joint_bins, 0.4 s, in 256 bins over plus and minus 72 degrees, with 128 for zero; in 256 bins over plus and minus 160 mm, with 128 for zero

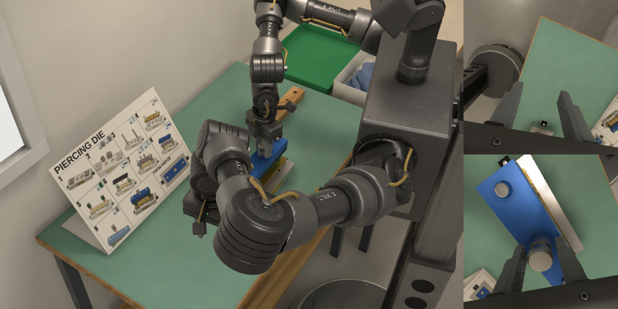R joints 102 8 -109 121 -69 1 146, 399 -70 1015, 0 0 -100, -82 57 0, 38. L joints 136 56 -124 132 -78 22 63, 389 370 1156, 0 0 -100, 99 -13 0, 45. Torso joints 829. Base. Camera 105 1038 2119, 24 -67 -70, -95 -32 -2

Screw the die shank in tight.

131 128 125 129 132 129 46 87 128 128 128 128 128 128 128 105 128 128 128 128
